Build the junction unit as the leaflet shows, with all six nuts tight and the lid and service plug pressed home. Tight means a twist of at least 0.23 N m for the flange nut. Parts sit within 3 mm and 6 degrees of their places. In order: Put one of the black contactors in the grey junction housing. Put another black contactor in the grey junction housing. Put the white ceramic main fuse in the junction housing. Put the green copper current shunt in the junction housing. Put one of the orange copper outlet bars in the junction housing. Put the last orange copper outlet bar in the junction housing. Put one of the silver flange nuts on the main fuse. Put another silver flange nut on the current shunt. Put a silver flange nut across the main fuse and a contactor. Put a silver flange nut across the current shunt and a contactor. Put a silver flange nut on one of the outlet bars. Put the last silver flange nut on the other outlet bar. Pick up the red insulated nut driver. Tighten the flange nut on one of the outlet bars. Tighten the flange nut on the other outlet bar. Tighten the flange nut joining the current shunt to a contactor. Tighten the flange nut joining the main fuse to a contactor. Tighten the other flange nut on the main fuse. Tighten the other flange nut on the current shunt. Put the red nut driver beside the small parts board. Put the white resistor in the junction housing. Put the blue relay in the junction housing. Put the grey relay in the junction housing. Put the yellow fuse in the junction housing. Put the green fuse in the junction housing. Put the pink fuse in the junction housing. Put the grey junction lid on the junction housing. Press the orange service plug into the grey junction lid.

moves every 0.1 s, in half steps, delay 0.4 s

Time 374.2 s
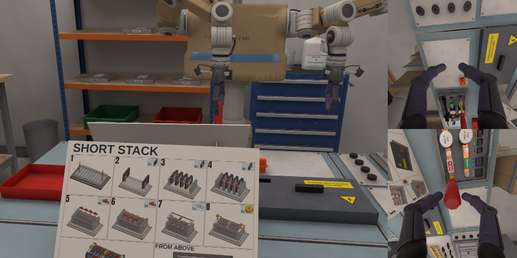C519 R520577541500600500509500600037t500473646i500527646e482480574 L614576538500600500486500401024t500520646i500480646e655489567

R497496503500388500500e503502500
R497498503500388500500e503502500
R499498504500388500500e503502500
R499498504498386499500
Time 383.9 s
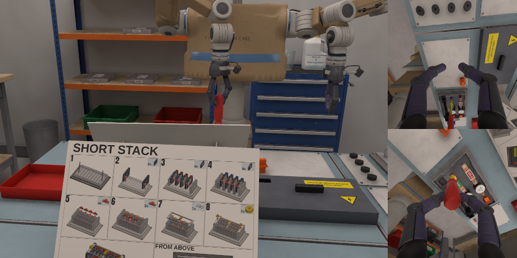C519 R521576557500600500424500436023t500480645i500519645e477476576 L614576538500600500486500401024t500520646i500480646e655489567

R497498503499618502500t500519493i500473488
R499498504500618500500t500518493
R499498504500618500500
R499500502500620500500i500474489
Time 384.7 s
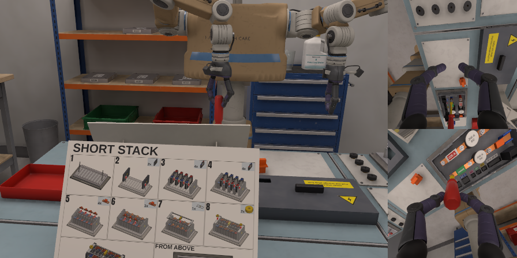C519 R522576557500600500445500583024t500479645i500519645e473485571 L614576538500600500486500401024t500520646i500480646e655489567

R499498502500620500500e506502499
R499498502500618500500e507498501
R497498503500620500500e503500500
R497500503500622500500e501504498
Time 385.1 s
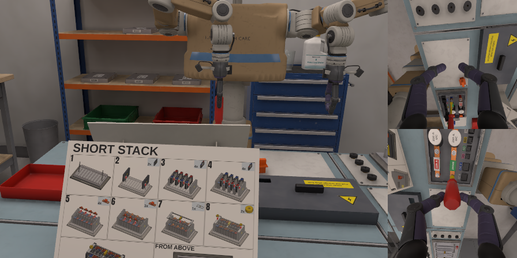C519 R522576557500600500530500595024t500479645i500520646e473486571 L614576538500600500486500401024t500520646i500480646e655489567

R497498503500620500500e503502500
R497498503500616500500e503502500
R496500502500620500500e500500500
R496498502500620500500
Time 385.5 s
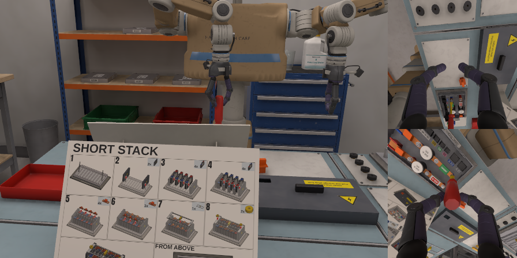C519 R522576557500600500593500536024t500479645i500520646e473486571 L614576538500600500486500401024t500520646i500480646e655488567

R497498503500618500500e500500500
R497500503500610500500
R497498503500572500500
hold
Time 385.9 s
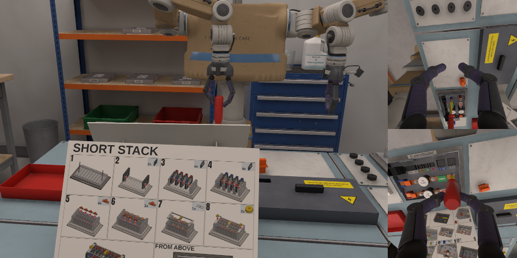C519 R521576557500600500587500451024t500479645i500520646e473487571 L614576538500600500486500401024t500520646i500480646e655489567

hold
hold
R499500504t500508497i500487496
Rt500500499i500499500
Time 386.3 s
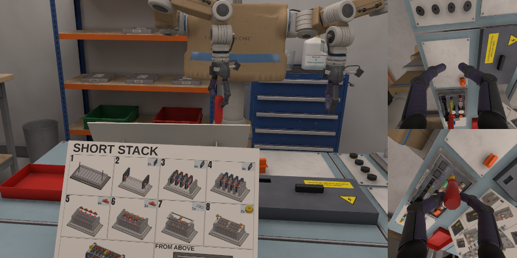C519 R521576557500600500551500414024t500479645i500520646e473487571 L614576538500600500486500401024t500520646i500480646e655489567

R497498503t500498500i500502500
Rt500497500i500504500
Rt500497500i500504500
hold
Ri500503500
Rt500499501
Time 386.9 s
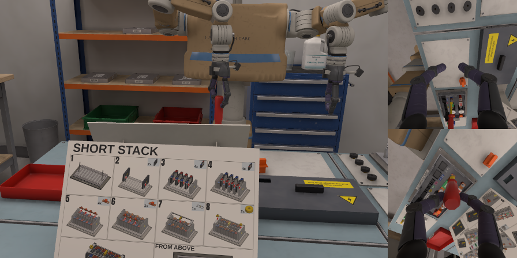C519 R521576557500600500551500414028t500477645i500521646e473487571 L614576538500600500486500401024t500520646i500480646e655489567

R497498503500492500500t500499501i500502501
R499498504500478500500t500499501e503492503
R499498504500450500500t500499500
R499498504498416499500i500501500
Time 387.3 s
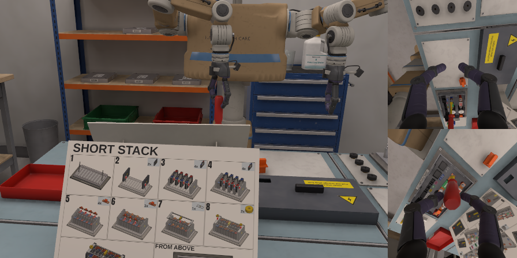C519 R521576557500600500551500414035t500474645i500525646e473487571 L614576538500600500486500401024t500520646i500480646e655489567

R497498503498396499500
R497498503500388500500e511478509
R497498503500388500500
R497496503500390500500
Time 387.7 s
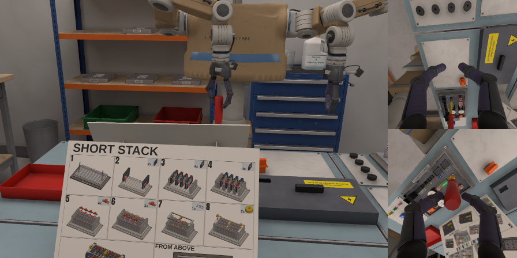C519 R522577557500600500579500438037t500473646i500527647e474485571 L614576538500600500486500401024t500520646i500480646e655489567

R499496502500390500500e512480510
R499498502500386500500
R497498503500388500500
R497496503500388500500
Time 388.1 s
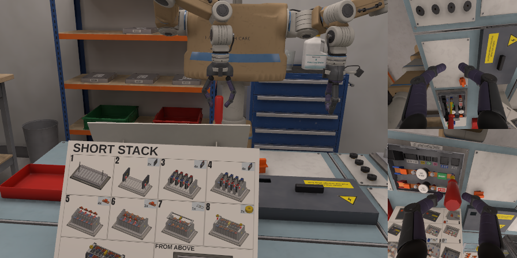C519 R521577557500600500599500517038t500473646i500527647e475481573 L614576538500600500486500401024t500520646i500480646e655489567

R497496503500388500500e515478513
R497498503500388500500
R497498503500388500500
R497498503500386500500
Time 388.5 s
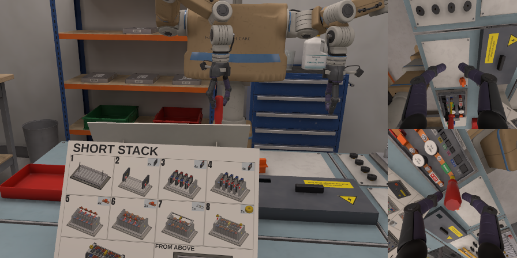C519 R522576557500600500553500585038t500473646i500527647e478477575 L614576538500600500486500401024t500520646i500480646e655489567

R497498503500386500500e506494505
R497496503501390498500
R497496503501390498500e500500500
R499498502498390499500e500504497
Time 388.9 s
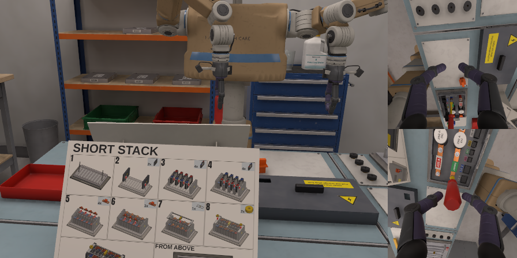C519 R521577557499600500471500596038t500473646i500527647e481473578 L614576538500600500486500401024t500520646i500480646e655489567

R499498502498386499500e500504497
R497498503500386500500
R497498503500390500500e503502500
R499498504500388500500e497508495
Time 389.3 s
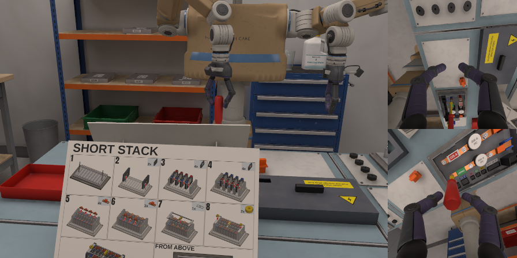C519 R521576557500600500410500544038t500473646i500527647e481472579 L614576538500600500486500401024t500520646i500480646e655489567

R497498503500388500500
R497498503500386500500e501502498
R497496503500386500500
R499496502500386500500
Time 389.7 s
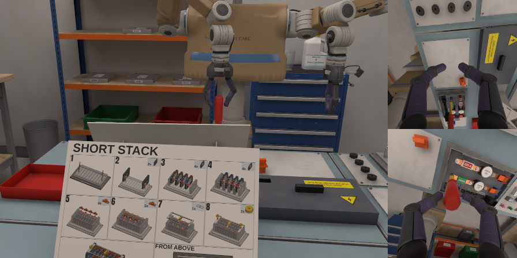C519 R522577557500600500407500462038t500473646i500527647e481472579 L614576538500600500486500401024t500520646i500480646e655489567

R499498502500412500500
R497498503501456498500
hold
hold
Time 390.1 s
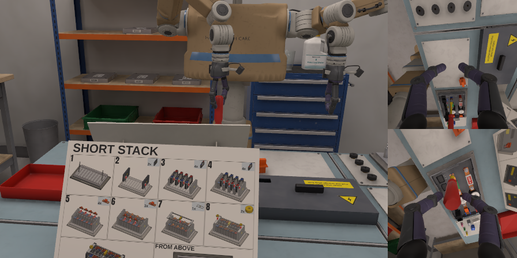C519 R521576557500600500467500406038t500473646i500527647e482470580 L614576538500600500486500401024t500520646i500480646e655489567

hold
R499498504t500505500i500495500
R499498504499502502500
R499498504499512502500i500495500
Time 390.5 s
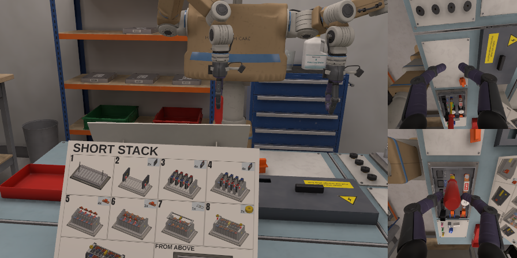C519 R521576557500600500486500401038t500473646i500527647e483470580 L614576538500600500486500401024t500520646i500480646e655489567

R497498503500528500500t500501500i500499500
R497498503500562500500t500508498i500488497
R497498503498596499500t500518493i500474489
R497498503498608499500t500526488i500463481
R497498503500612500500t500523490i500467484
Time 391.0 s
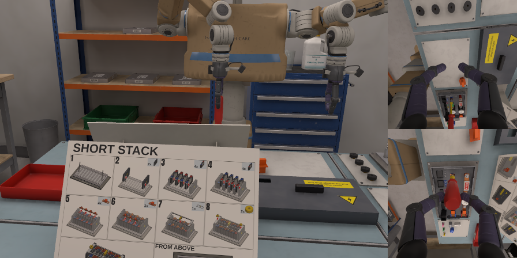C519 R522577557500600500479500402029t500477646i500523647e483470580 L614576538500600500486500401024t500520646i500480646e655489567

R499498504500614500500t500521491i500470486
R500496503500612500500t500519493i500472488
R499498502500612500500t500518493i500473488
R497498503500612500500t500517493i500474489
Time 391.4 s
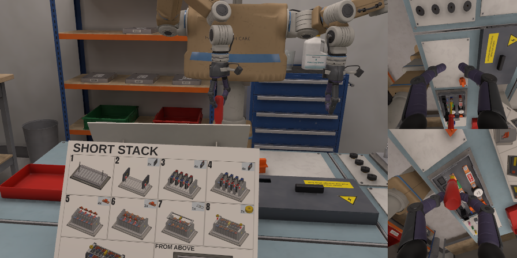C519 R521577557500600500421500439024t500480645i500520646e479474577 L614576538500600500486500401024t500520646i500480646e655489567

R497498503499612502500t500516494i500476490
R497498503499612502500e496518492
R499498504500612500500i500477491
R499498504500612500500t500515494
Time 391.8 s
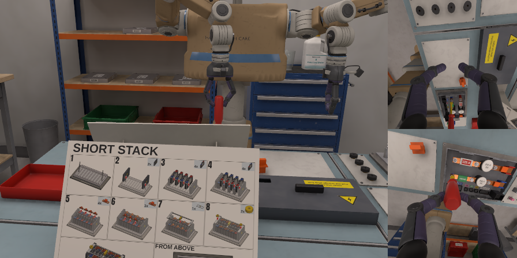C519 R521577557500600500402500519024t500480645i500520646e476479574 L614576538500600500486500401024t500520646i500480646e655489567

R497498503500614500500i500478491
R497498503500612500500t500515495
R497498503500612500500e499514494
R499498504500614500500e503500500
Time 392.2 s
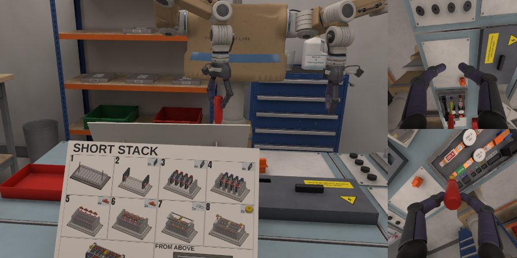C519 R521577557500600500449500586024t500480645i500520646e474483572 L614576538500600500486500401024t500520646i500480646e655489567

R499498504500614500500
R497498503500612500500t500514495i500479492e503502500
R497498503500614500500t500513495i500480492e503500500
R497498503500614500500i500481493e503500500
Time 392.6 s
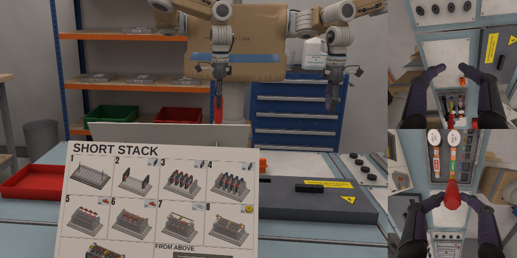C519 R521577557500600500530500595024t500480646i500520646e473486571 L614576538500600500486500401024t500520646i500480646e655489567

R497498503500614500500e503500500
R497498503500612500500
R497498503500614500500e500502500
R497498503500614500500
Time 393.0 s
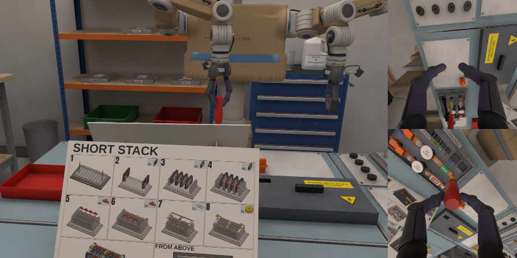C519 R521577557500600500592500540024t500479646i500520646e473486571 L614576538500600500486500401024t500520646i500480646e655489567

R499498504500614500500e501502498
R500498503498606499500e502496501
R497498503498566499500
R497498503500524500500
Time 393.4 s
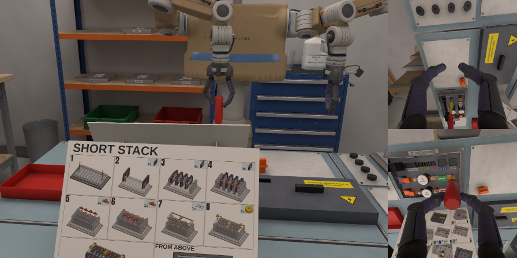C519 R521577557500600500591500459024t500479646i500520646e473487571 L614576538500600500486500401024t500520646i500480646e655489567

hold
hold
Rt500510497i500486495
Rt500503499i500495499
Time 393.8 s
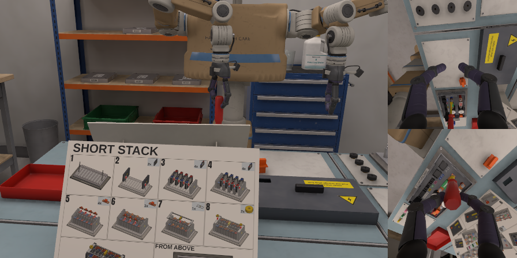C519 R521577557500600500551500414024t500480645i500520646e473487571 L614576538500600500486500401024t500520646i500480646e655489567

Rt500499500i500501500
Rt500497500i500503500
Rt500495500i500504500
hold
Ri500503500
hold
R497496503500498500500t500499500
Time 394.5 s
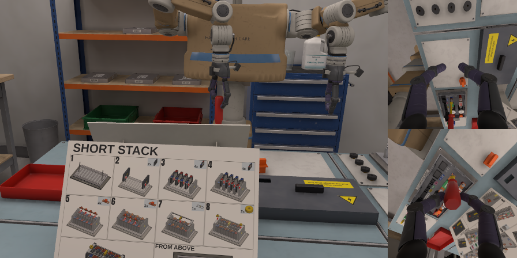C519 R521577557500600500551500414029t500477646i500523646e473487571 L614576538500600500486500401024t500520646i500480646e655489567

R497496503500484500500i500501500
R497498503500466500500
R499498504500434500500
R497498503500402500500e508482506
